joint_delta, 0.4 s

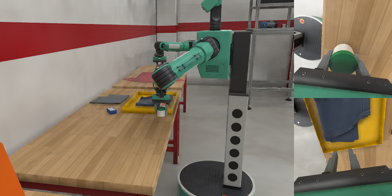R joints 76 57 -76 116 -96 95 -40, 516 -275 251, 0 -1 -100, 99 14 0, 28. L joints 57 64 -94 133 55 -76 -8, 352 261 65, 1 0 -100, 99 13 1, 55. Torso joints 718. Base. Camera -88 1759 604, 32 -91 -27, -94 -33 -2

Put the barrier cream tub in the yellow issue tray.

R500500500501500500500500 L538422533453561453505490 B500500500
